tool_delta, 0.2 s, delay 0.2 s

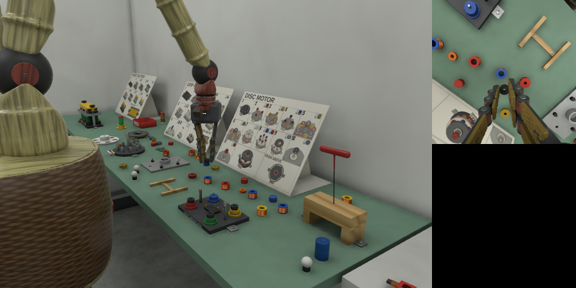R -35 360 1102, 0 100 1, -97 0 24, 17. Base. Camera 449, 0 28 96, 100 1 0

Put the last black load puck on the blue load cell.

R594454499501501535483 B500500500
